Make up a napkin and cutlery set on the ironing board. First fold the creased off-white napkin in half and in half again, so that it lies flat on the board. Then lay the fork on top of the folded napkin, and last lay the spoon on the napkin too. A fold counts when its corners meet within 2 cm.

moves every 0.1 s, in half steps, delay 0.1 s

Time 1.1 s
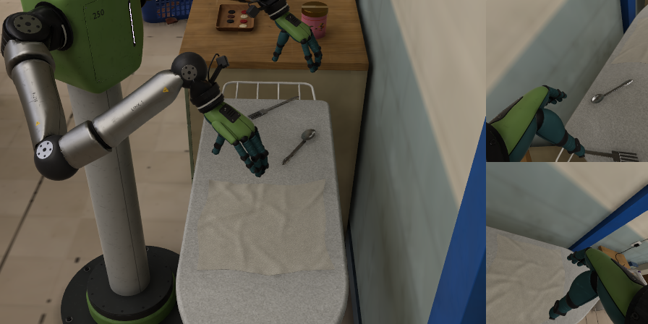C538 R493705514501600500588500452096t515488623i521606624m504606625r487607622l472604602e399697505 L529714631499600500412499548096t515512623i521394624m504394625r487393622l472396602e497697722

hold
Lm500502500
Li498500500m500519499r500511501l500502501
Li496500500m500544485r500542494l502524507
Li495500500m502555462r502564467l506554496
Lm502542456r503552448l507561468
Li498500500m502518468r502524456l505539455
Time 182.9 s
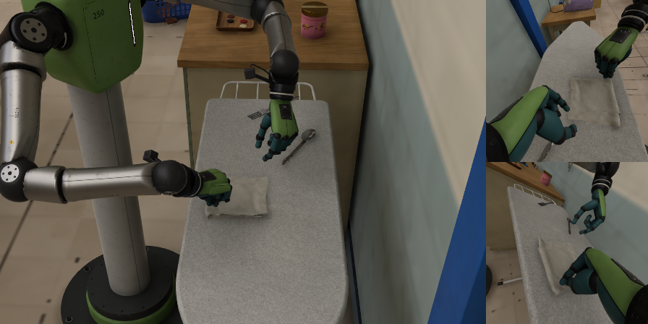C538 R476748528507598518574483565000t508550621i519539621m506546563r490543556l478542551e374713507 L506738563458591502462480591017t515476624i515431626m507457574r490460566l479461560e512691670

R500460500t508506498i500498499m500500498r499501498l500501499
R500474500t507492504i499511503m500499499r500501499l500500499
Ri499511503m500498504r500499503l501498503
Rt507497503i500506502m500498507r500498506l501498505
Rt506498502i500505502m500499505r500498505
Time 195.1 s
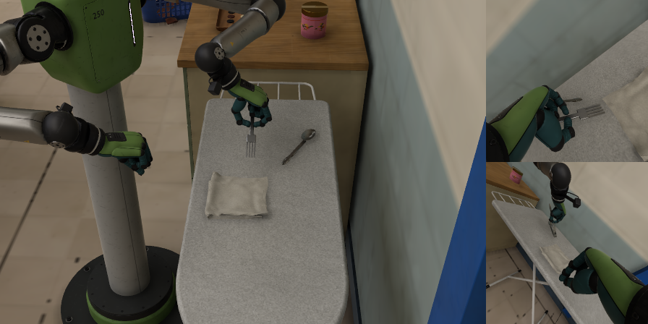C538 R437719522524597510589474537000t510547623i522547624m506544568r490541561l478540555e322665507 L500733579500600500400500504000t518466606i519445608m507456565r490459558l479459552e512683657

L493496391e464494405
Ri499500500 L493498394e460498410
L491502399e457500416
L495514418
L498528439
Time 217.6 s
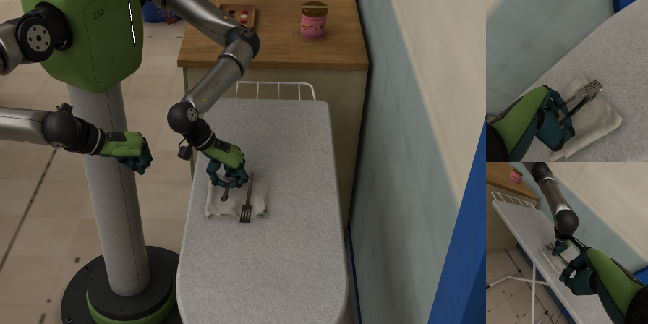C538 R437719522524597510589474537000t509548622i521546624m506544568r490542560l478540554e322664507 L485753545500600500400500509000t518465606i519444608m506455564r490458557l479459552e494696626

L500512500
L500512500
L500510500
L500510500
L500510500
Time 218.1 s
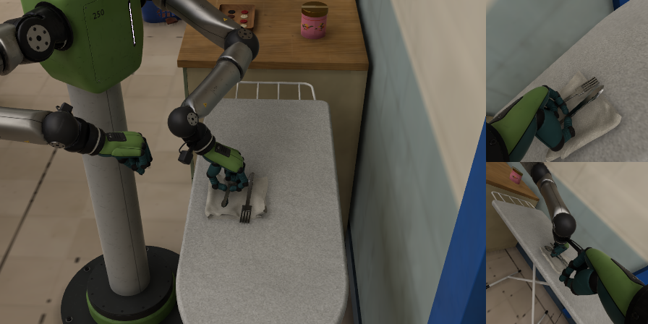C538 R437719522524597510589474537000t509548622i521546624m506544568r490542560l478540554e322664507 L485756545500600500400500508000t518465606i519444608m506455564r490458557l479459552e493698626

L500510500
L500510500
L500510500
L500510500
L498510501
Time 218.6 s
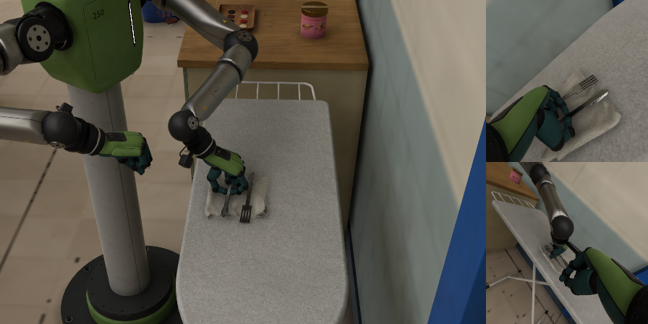C538 R437719522524597510589474537000t509548622i521546624m506544568r490542560l478540554e322664507 L485759545500600500400500509000t518465606i519444608m506455564r490458557l479459552e493699626

L498510501
L500500500t500497499r500499500
hold
hold
hold
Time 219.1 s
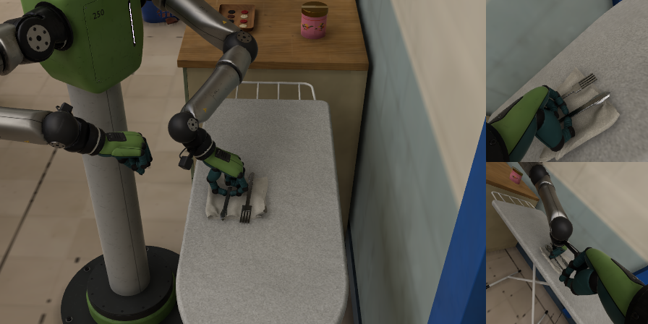C538 R437719522524597510589474537000t509548622i521546624m506544568r490542560l478540554e322664507 L485760545500600500400500509000t518465606i519444608m506455564r490458557l479459552e493700626

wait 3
Lt500498499i500501499
Lt500501500i500499500
hold
L500498500t500503500i500498500
Lt500502500i500497500m500500501r500500501l500500501
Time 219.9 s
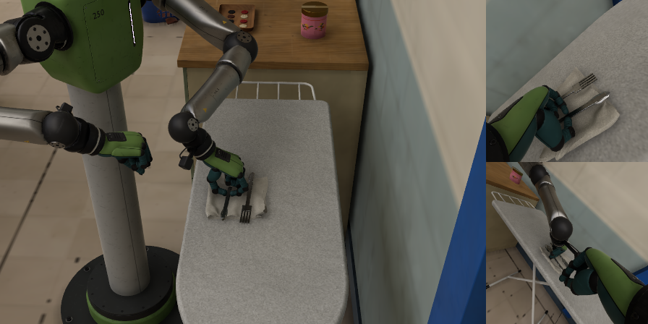C538 R437719522524597510589474537000t509548622i521546624m506544568r490542560l478540554e322664507 L485760545500600500400500509001t518466606i519444608m506455564r490457558l479459552e493700626

Lt500501500i499497500m500501505r500502503l500501504
Lt500501500i499495500m500500506r500501503l500501503
Lm500500506l500500503
Lm500500502r500500502l500500503
Lt500502500i500498500m500500502r500500502l500500502
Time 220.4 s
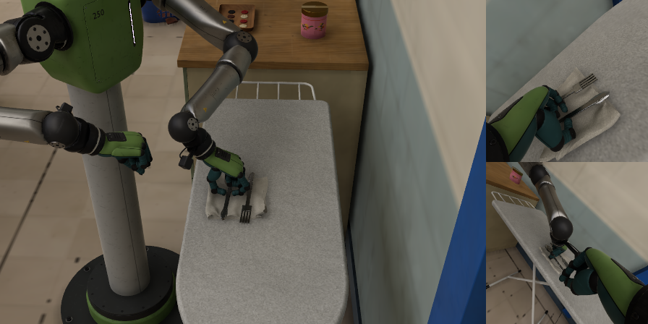C538 R437719522524597510589474537000t509548622i521546624m506544568r490542560l478540554e322664507 L485760545500600500400500509006t518468606i518438608m506456570r490459561l478460555e493700626

Lt500503500i500497500m500500502r500500502l500500502
Lr500500502
Lm500501503r500500502l501500501
L500498500t499502500i499499500r500500502
L500494500m500500501l501501501
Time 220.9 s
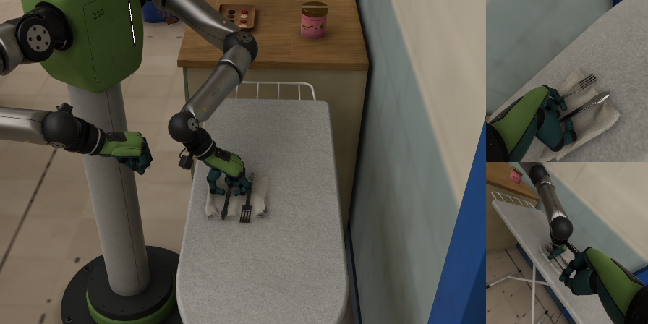C538 R437719522524597510589474537000t509548622i521546624m506544568r490542560l478540554e322664507 L485760545500600500400500509010t518471606i518435608m506457574r490459564l478460558e493700626

L500488500r500501501
L500472500t500501500r500501501
L500452500
L500430500r500500501
L501414502t500501500i500499500e515456498
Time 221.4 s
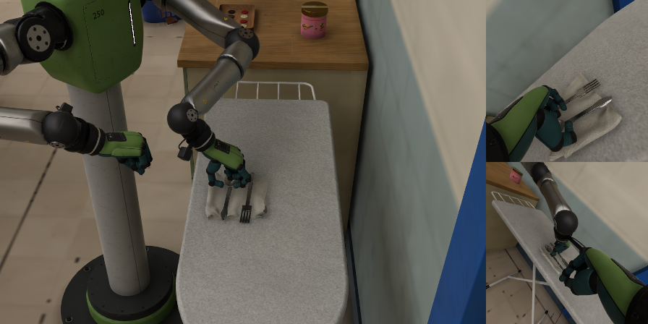C538 R437719522524597510589474537000t509548622i521546624m506544568r490542560l478540554e322664507 L485752546501600500400500509012t517473606i517434608m506456574r490460566l479461559e494697626

L507412512500502500500e523452508
L518416524500506500500t500501500i500498500e532446523
L535432545501510502500e544450549
L547448563501512502500t500501500e550462573
L557456576500514500500e551472590
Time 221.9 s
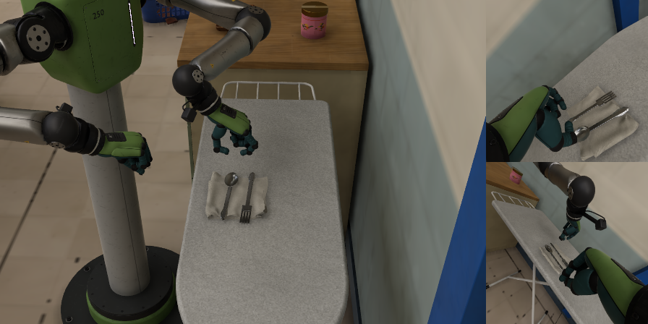C538 R437719522524597510589474537000t509548622i521546624m506544568r490542560l478540554e322664507 L490731553500600500401500514014t517474606i517432608m506456574r490460566l479461559e501684631

L559458579500514500500t500502500i500499500e547474600
L559460579500514500500e539476602
L559460579500516500500e532476604
L557462576501516502500e523478604
L555464572501514502500e515480600
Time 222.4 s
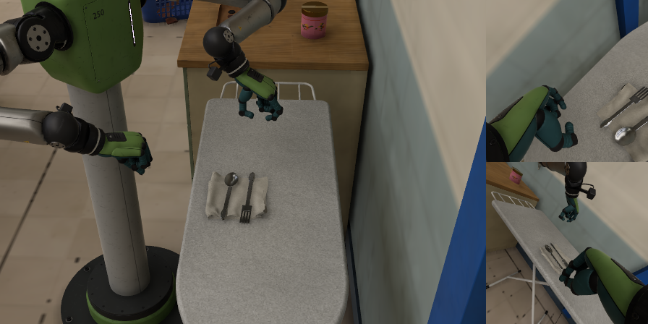C538 R437719522524597510589474537000t509548622i521546624m506544568r490542560l478540554e322664507 L506720574500600500404500528017t517475606i517431608m506456574r490460566l479461559e513677658

L542472557500510500500e508484578
L529482539500506500500
L515490519
L506496506500502500500
hold
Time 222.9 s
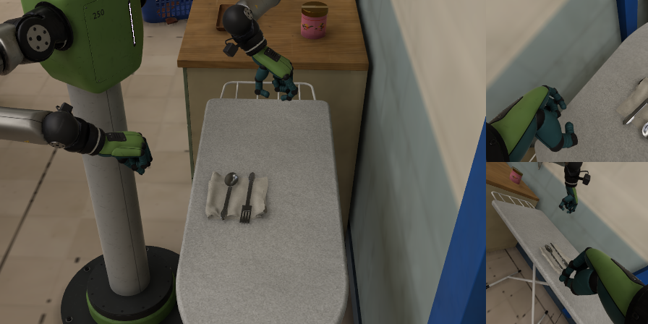C538 R437719522524597510589474537000t509548622i521546624m506544568r490542560l478540554e322664507 L514714585500600500406500534017t517476606i517431608m506456574r490460566l479461559e515674676

hold
Rt502497501m500500501r500500501
Rt502490502i501508502m500500503r500500502l500500502
Rt501481503i499517503m500500505l500500503
Rt501478502i499521502m500500505r500500502
Rt501485501i498516500m500500504r500500502
Rt502492500i498509500l500500502
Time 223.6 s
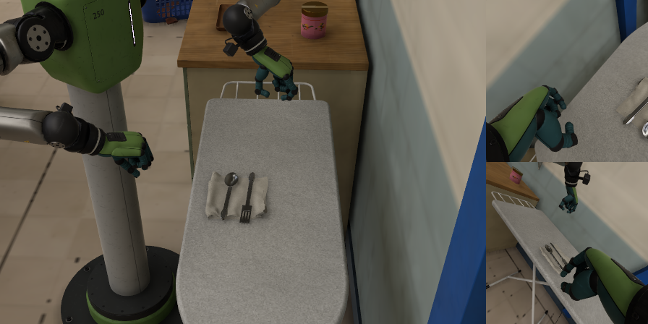C538 R437719522524597510589474537006t510532624i521561626m506544572r490542562l478540557e322665507 L514714585500600500406500535017t517476606i517431608m506456574r490460566l479461559e515674676

Rt502497500r500500502
Rt502499500i498501500
Rr500499501l501499501
Rt501500500i498499499r500499501
Rt501501500i498499500
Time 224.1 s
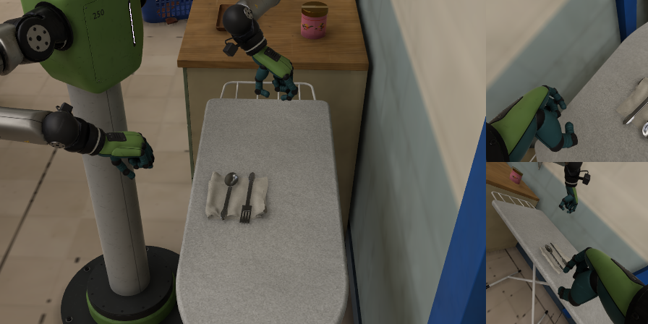C538 R437719522524597510589474537018t513524624i518569626m506544574r490541565l478540559e322665507 L514714585500600500406500535017t517476606i517431608m506456574r490460566l479461559e515674676

Rr500499501
Ri499500500
Rt502500500i499500500
Rt501500500
hold
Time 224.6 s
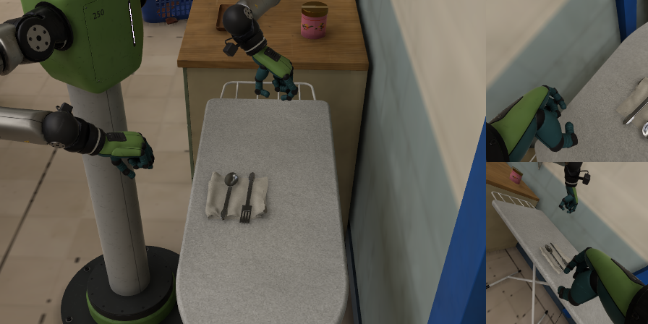C538 R437719522524597510589474537017t514525624i516569626m506544574r490540566l479539560e322665507 L514714585500600500406500535017t517476606i517431608m506456574r490460566l479461559e515674676

done
